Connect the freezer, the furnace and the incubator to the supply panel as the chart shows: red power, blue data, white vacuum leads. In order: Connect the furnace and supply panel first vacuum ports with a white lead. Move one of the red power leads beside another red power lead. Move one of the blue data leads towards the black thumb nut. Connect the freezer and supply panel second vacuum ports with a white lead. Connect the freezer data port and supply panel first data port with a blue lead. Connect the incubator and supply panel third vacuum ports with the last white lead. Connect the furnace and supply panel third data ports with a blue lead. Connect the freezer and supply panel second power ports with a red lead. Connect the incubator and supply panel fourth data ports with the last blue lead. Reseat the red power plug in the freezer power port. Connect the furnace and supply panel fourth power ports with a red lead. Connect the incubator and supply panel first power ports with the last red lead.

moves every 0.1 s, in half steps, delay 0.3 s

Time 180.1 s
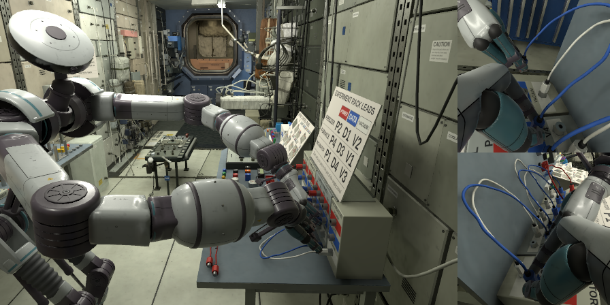C520 R561638441565576496505501600005t522541653i524575655m508556578e424581379 L571640476570571498505499600003t524458653i524426656m509444579e467569586

L500498500
hold
hold
hold
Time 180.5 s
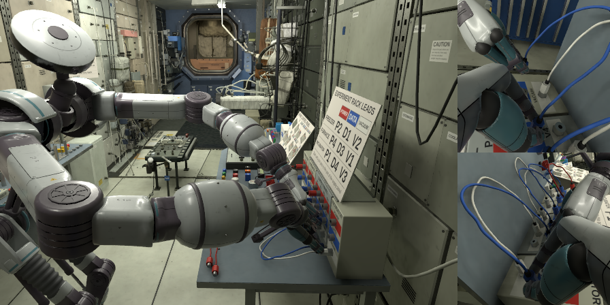C520 R562639441565576496505501600004t522541653i524575655m508556578e424581379 L571640476571571498504499600003t523458653i524426656m509444579e467566587

hold
Lt503470488i506531486
Lt501486496i502514495
Lt500501500i501500500
L502498499i500499500
L502498499
Lt500500499i500499500
Lt500501500i500499500
Lt499504499i499494499m500501502
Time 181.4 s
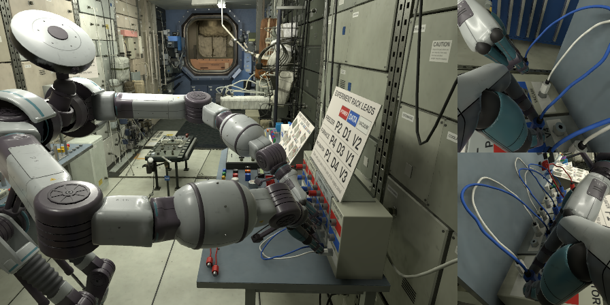C520 R562638441565576496505501600004t522541653i524575655m508556578e424580379 L571639476571571498504499600006t523461654i524424656m509444579e467566587

Lt499508500i499492499m500501507
Lt499509500i499492499m500501505
Lt499505500m500501509
Li499499500m499500507
Lm499500507
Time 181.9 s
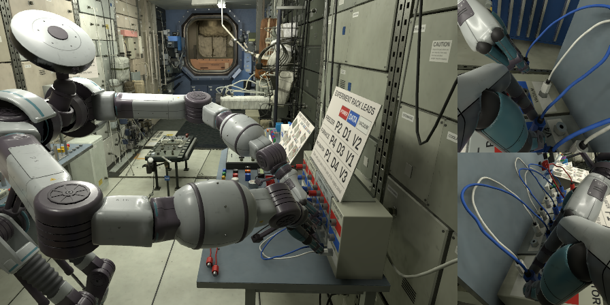C520 R562639441565576496505501600004t522541653i524575655m508556578e424581379 L571639476571571498504499600012t522465653i523419655m509445581e467566587

Lm500500503
Lm500500502
hold
hold
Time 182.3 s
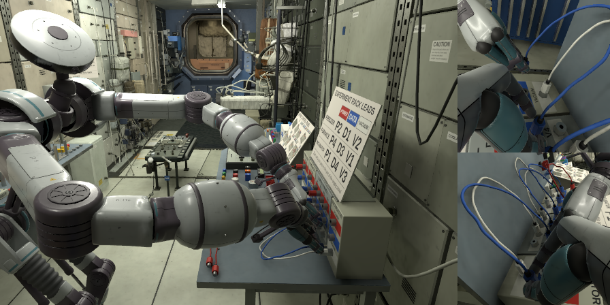C520 R562639441565576496505501600004t522541653i524575655m508556578e424581379 L571639476571571498504499600019t522469653i522414655m508446590e467566587

L487488500m500500501
L469470502t500499500
R502498514 L456456520
R506498532501502502500 L452454547
R511498547 L459464570e481466584
R511498549499504503500 L471478579t500501500
